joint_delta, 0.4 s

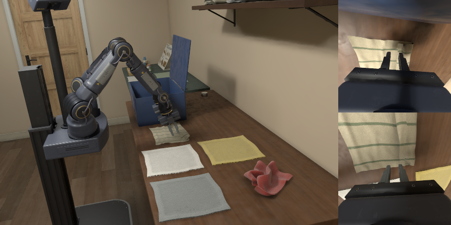R joints -25 52 -25 100 -8 18 -74, 537 -141 55, 27 0 -96, 96 0 27, 22. L joints -34 58 -25 95 -8 22 116, 537 63 54, 27 0 -96, 96 0 27, 22. Torso joints 546. Base. Camera 247 -1635 711, 17 93 -33, 98 -20 -8

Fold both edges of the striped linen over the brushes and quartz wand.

R474450500539523612485500 L499437524550515596478500
